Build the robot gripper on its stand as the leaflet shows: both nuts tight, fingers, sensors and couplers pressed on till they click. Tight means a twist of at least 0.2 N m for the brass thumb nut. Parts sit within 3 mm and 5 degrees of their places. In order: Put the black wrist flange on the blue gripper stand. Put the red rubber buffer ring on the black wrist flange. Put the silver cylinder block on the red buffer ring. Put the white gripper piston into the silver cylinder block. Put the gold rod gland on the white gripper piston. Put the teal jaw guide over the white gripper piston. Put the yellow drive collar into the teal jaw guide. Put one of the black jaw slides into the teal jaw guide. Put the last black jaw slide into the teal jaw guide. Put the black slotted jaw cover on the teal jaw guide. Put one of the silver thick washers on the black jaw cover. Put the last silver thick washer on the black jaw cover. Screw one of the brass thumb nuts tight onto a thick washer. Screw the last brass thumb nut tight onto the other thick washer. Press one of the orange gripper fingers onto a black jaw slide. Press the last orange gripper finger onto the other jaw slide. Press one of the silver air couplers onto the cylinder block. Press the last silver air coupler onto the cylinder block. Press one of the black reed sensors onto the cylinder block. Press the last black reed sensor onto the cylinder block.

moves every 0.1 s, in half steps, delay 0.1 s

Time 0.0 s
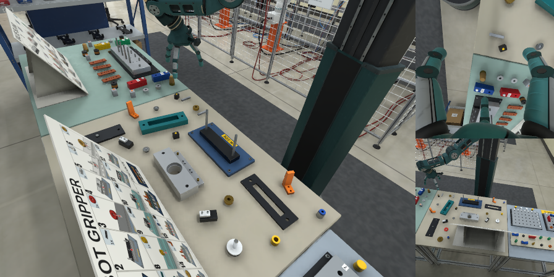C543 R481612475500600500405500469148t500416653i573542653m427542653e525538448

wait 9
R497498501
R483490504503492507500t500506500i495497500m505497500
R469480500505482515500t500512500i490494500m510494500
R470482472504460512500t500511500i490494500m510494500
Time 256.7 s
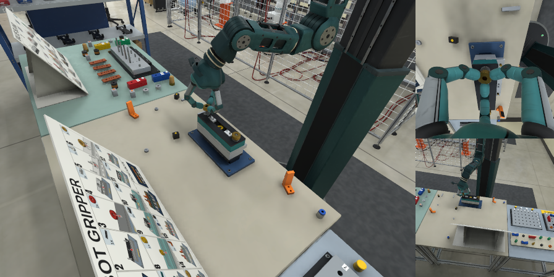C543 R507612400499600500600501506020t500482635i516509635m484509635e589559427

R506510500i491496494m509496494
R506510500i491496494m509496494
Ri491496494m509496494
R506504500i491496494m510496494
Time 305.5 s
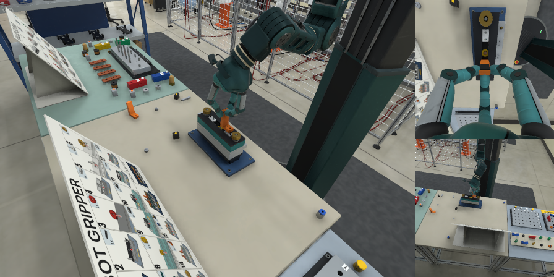C543 R522601380496600504599504510009t500482652i516509652m498501644e591559426

R504506500i488487492m501497499
R504506502i488487492m501497498
R504506502i488487492m501497498
R502508501i488487492m500497499
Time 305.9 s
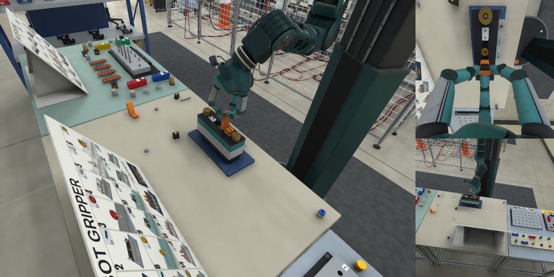C543 R522602380495600504599504510008t500482652i516509652m498501644e591559426

R501510503t501512494i488487492m500498499
R503510503t501512494i489487492m500498499
R504512502i489487492m500498499
R504514502t501512495i489487493m500498500
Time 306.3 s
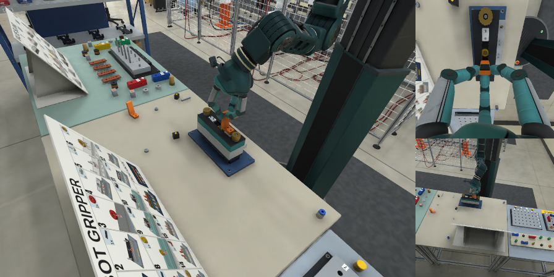C543 R522603380495600504599504510008t500483652i516509652m498501644e591559426

R502512501t501512495i489487493m500498500
R504506500t501512495i489487493m500498500
Ri489487493m500498499
Rt501512494i489487493m500498499
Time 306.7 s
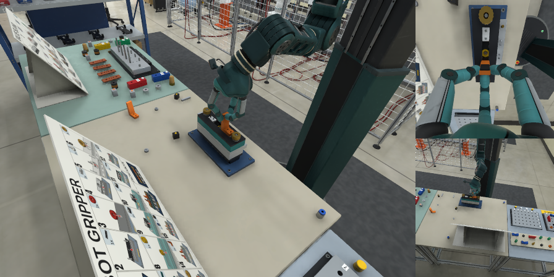C543 R522604380495600504599504510009t500483652i516509652m498501644e591559426

Rt501512494i489486493m500498499
R503506503t501512494i489487493m500498499
Rt501512495i489487493m500498500
Rt501509496i491491495m500498500
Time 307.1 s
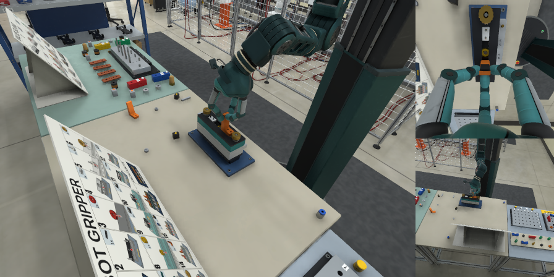C543 R522604380495600504599504510009t500483652i516509652m498501644e591559426

R503504503t500503499i497496499m500499500
R503500503t500499500i501500500m499500500
Rt500499500m499501500
Rt500499500i501501500m498501500
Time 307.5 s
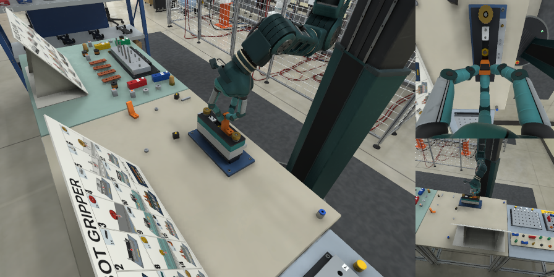C543 R522604380495600504599504510012t500481652i517510652m497502644e591559426

Rt500498499i502501499m497502500
Rt500494500i505503500m492505503
Rt500493500i506503500m487507506
R501500503t500495500i504502500m487508506
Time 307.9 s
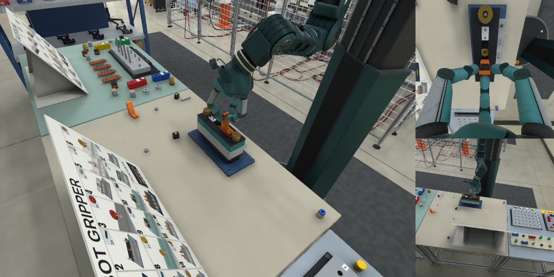C543 R522604380496600504599504510024t500475652i521512652m490506647e591559426

R501494503t500499500i501501500m489506505
R501486503m493504503
R501476503m495503502
R501468503
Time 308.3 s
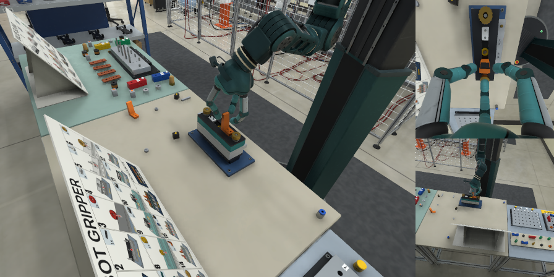C543 R522601380496600504599504510034t500474652i523513652m479512652e591559426

R501464503
R503468503
R503482503
hold
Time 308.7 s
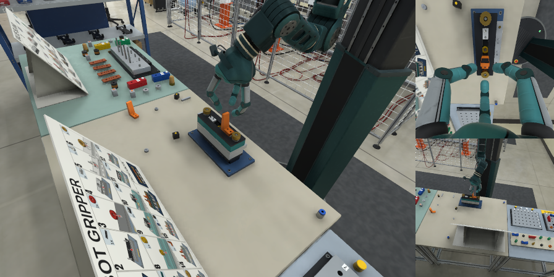C543 R522594380495600504599504510035t500474652i523513652m478513652e589559424

R504500502
hold
B501500500
B508500500
B520500500
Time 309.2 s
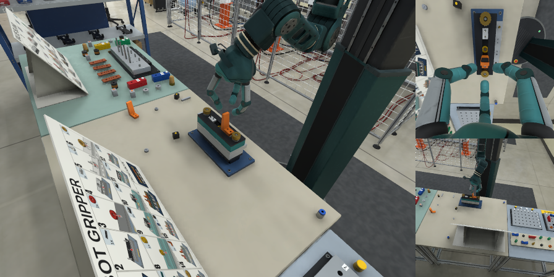C543 R522594380496600504599504510035t500474652i523513652m478513652e588559424

B534500502
B546500503
B555500503
R481508493 B559500502
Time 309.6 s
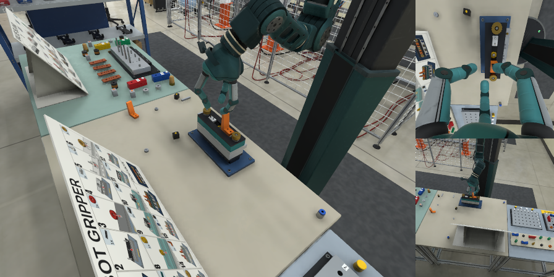C543 R507593379495600504599505509035t500474652i523513652m478513652e568558420

B559501502
B555501501
B546500499
B534500498
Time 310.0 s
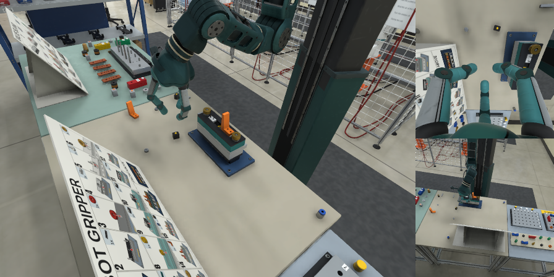C543 R480594373496600504599504510035t500474652i523513652m478513652e544558417

B521500500
hold
hold
hold
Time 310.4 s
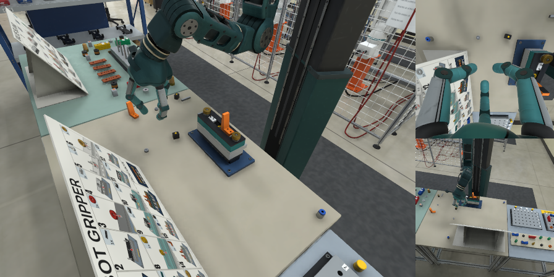C543 R473595373496600504599503510035t500474652i523513652m478513652e539558416

hold
hold
hold
hold
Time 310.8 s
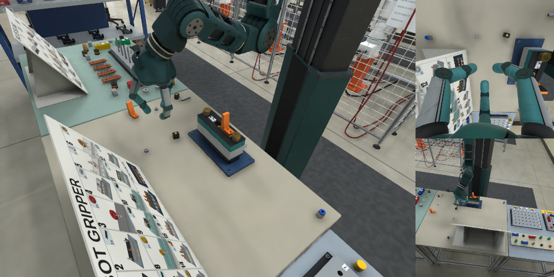C543 R474594373495600504599504510035t500474652i523513652m478513652e539558416

hold
hold
hold
R487508521499520502500
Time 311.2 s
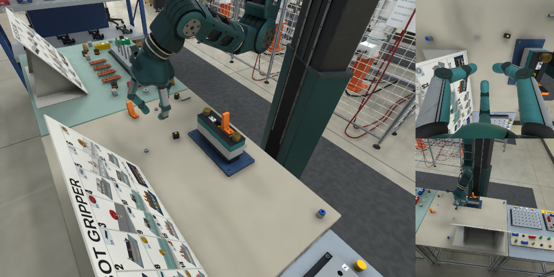C543 R474594373495600504599504510035t500474652i523513652m478513652e539558416

R470518542497542501500
R460526557496558500500
R457528564497568501500
R455530568497572501500
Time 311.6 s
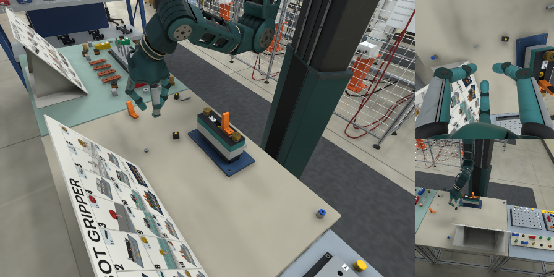C543 R467598383496600503597504476035t500474652i523513652m478513652e537558416

R452530571497574503500
R451532573497574501500
R451532573497574501500
R450532575498572499500
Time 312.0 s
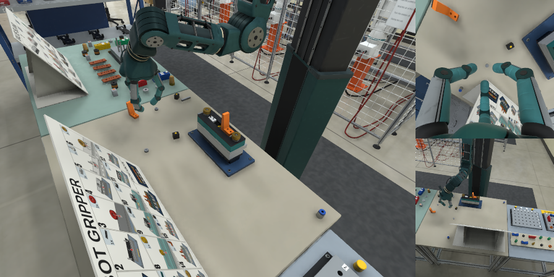C543 R457605399498600502569503428035t500474652i523513652m478513652e528557414

R450532575498572499500
R449532577500574500500
R449532577500572500500
R452532571498566499500
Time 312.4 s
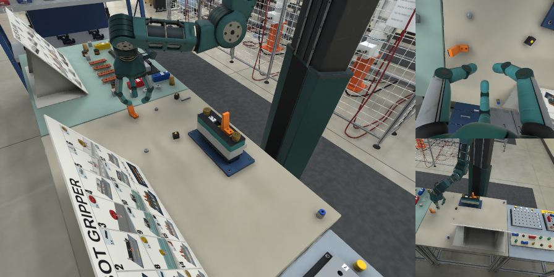C543 R446613415499600501520501402035t500474652i523513652m478513652e512551414

R457532563498558499500
R472528543500540500500
R486524524502522501500
R494516510502510501500
